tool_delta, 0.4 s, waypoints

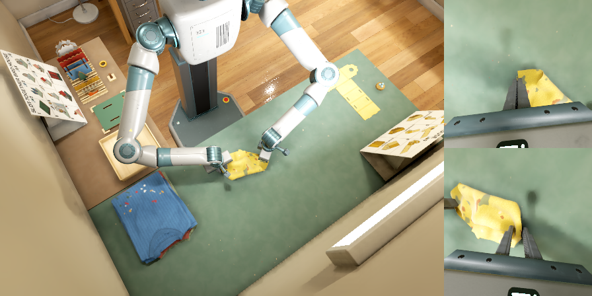R 13 1426 431, 16 98 9, -88 18 -45, 26. L 223 1435 494, 0 100 1, -37 1 -93, 2. Base. Camera 1452, 1 94 35, 100 -1 0

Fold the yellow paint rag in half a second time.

R499501491500500500514 L500494495500500500498 B500500500
